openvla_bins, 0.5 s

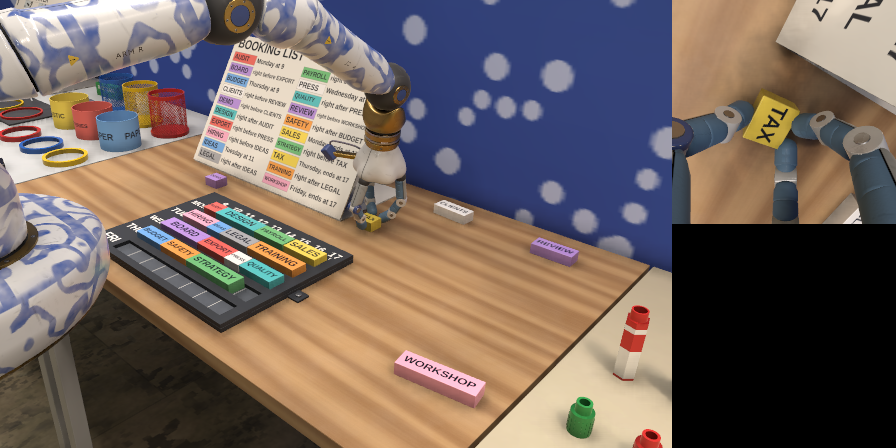R 70 -18 1150, -4 79 61, 69 -42 59, 26, tips 0 -33 147, 12 8 147, -12 9 147. Base. Camera 514, 1 -90 -44

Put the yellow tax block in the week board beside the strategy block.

127 111 119 128 128 128 19 128 128 128 128 128 128 128 128 128 128 128 128
